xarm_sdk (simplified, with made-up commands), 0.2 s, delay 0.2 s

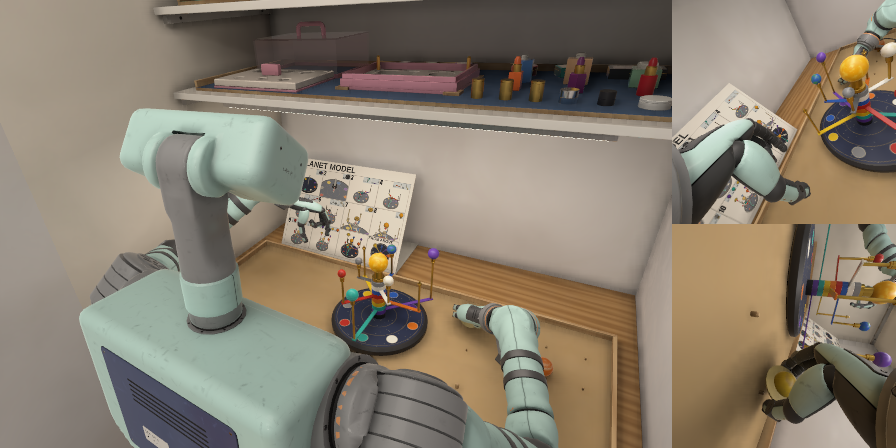R 609 -159 27, 75 10 -66, -3 99 10, 29, tips 13 17 104, 20 62 105, 5 55 105. L 531 236 196, -9 -15 -98, -87 50 0, 32, tips 13 -9 105, 13 -69 105, 5 -36 63. Base. Camera -220 -345 737, 72 50 -48, 54 -84 -6
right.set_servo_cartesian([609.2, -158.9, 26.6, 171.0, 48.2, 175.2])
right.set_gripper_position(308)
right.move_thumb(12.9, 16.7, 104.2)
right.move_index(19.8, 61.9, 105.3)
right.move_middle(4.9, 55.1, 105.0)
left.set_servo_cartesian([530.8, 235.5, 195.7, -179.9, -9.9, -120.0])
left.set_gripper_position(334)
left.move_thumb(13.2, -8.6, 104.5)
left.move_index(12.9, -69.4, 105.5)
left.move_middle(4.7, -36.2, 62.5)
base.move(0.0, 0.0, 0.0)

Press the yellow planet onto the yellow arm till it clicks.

right.set_servo_cartesian([609.1, -158.6, 34.7, 170.6, 46.5, 174.9])
right.set_gripper_position(150)
right.move_thumb(13.0, 24.2, 103.7)
right.move_index(19.2, 57.9, 104.9)
right.move_middle(4.9, 52.8, 104.4)
left.set_servo_cartesian([530.8, 235.3, 195.8, -179.9, -9.9, -120.0])
left.move_thumb(13.2, -8.7, 104.5)
left.move_index(13.0, -69.5, 105.5)
left.move_middle(4.7, -36.2, 62.6)
base.move(-0.1, 0.0, 0.0)
